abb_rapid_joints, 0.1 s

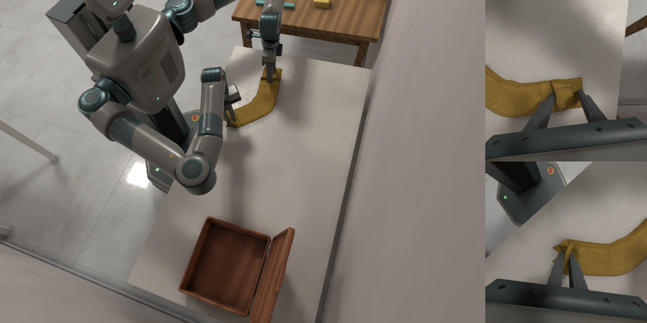R joints 89 10 -88 130 -93 91 -24, 374 42 15, 5 6 -100, 60 80 7, 12. L joints 88 67 -85 137 92 -93 89, 414 317 17, 0 0 -100, -32 95 0, 60. Torso joints 530. Base. Camera 858 -447 1042, -30 31 -90, 85 51 -11
T_ROB_R: MoveAbsJ [89.3,10.2,-87.5,129.9,-93.2,90.7,-23.6], vmax, fine, tool0;
T_ROB_R: g_MoveTo 12.3;
T_ROB_L: MoveAbsJ [88.3,67.1,-85.4,137.3,91.8,-92.6,88.7], vmax, fine, tool0;
T_ROB_L: g_MoveTo 60.5;
Set_torso [529.8];
Set_base [0.0,0.0,0.0];

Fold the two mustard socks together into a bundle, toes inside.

T_ROB_R: MoveAbsJ [89.1,10.1,-87.7,129.6,-93.3,90.7,-23.8], vmax, fine, tool0;
T_ROB_R: g_MoveTo 6.3;
T_ROB_L: MoveAbsJ [88.3,67.0,-85.4,137.3,91.7,-92.6,88.7], vmax, fine, tool0;
Set_base [-0.1,0.0,0.0];
